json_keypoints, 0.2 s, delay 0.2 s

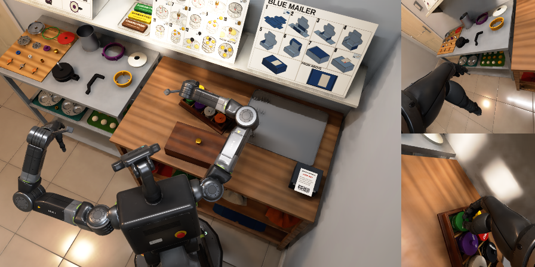R 636 -283 81, 1 -8 -100, 96 -26 4, 4, tips 15 38 124, 24 55 125, 6 59 125, -10 43 56, -22 41 51. L 479 328 228, 0 0 -100, -100 0 0, 96, tips 15 12 123, 21 -106 124, 4 -106 125, -13 -107 122, -28 -104 102. Base. Camera -359 -88 1471, 48 -11 -87, -28 -96 -3
{"right": {"points": [634.3, -273.3, 200.5, 624.7, -280.1, 80.5, 647.4, -286.3, 81.3], "thumb": [15.0, 38.3, 124.3], "index": [23.7, 54.6, 125.0], "middle": [6.4, 59.0, 125.2], "ring": [-10.3, 42.6, 56.2], "little": [-21.9, 41.3, 50.7]}, "left": {"points": [479.5, 328.2, 348.5, 421.3, 328.0, 228.6, 537.3, 328.0, 228.4], "thumb": [15.0, 12.0, 123.1], "index": [21.1, -105.7, 124.2], "middle": [4.0, -106.2, 125.3], "ring": [-12.6, -106.9, 121.5], "little": [-28.1, -104.4, 102.2]}, "base": [0.0, 0.0, 0.000]}

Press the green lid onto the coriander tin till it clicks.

{"right": {"points": [632.9, -277.6, 193.7, 626.4, -279.4, 73.5, 645.7, -284.6, 74.2], "thumb": [16.1, 51.4, 119.9], "index": [22.2, 49.2, 122.9], "middle": [6.0, 50.1, 121.2], "ring": [-10.5, 42.9, 56.1], "little": [-21.4, 40.9, 51.0]}, "left": {"points": [479.5, 328.0, 348.4, 421.4, 327.9, 228.5, 537.4, 327.9, 228.4]}}
